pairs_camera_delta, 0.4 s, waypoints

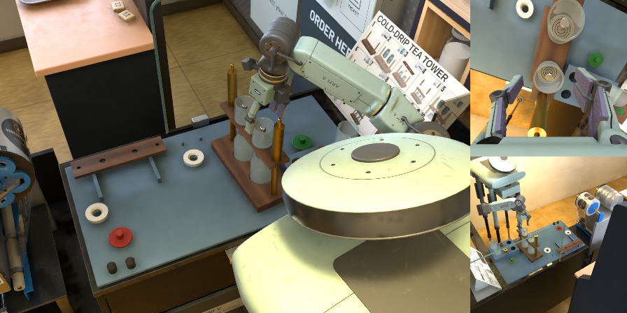R 68 -91 1243, -9 59 80, 72 -51 46, 82. Base. Camera 1111, 0 -67 -74

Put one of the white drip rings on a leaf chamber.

position x=+7 y=-5 z=-18 rotation rx=+0.0 ry=+0.6 rz=+1.4 | base forward=+0 left=+0 turn_left=+0.0
